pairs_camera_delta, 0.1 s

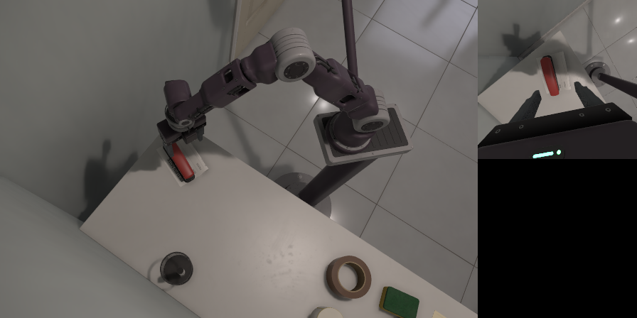R -150 -42 961, -9 35 93, 83 -50 27, 80. Camera 1844, 9 -35 -93

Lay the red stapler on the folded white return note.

done
